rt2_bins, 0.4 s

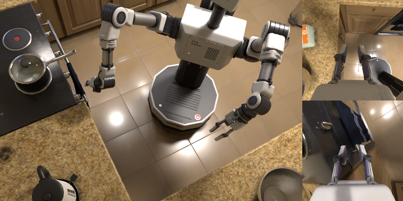R 471 -537 892, -16 -55 -82, -27 82 -50, 34. L 646 125 1194, 44 -44 -79, -71 -71 0, 30. Camera 1111 -108 2317, -42 -6 -91, -29 95 8

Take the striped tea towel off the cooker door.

0 103 77 99 152 173 172 151 128 128 128 128 128 128 176
